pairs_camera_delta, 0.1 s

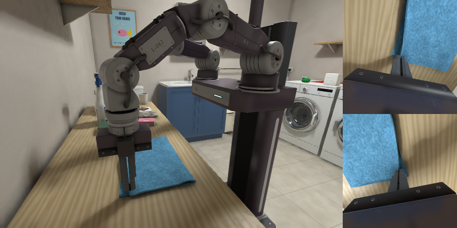R -183 93 653, -4 97 26, -95 3 -30, 2. L -103 171 409, 1 95 30, 96 -9 28, 3. Camera 317, 0 -96 -30

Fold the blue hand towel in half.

R: position x=-1 y=+2 z=+1 rotation rx=-0.1 ry=+0.0 rz=+0.1 grip=+15 | L: position x=-1 y=+2 z=+0 rotation rx=-0.3 ry=-0.2 rz=+0.6 grip=+15
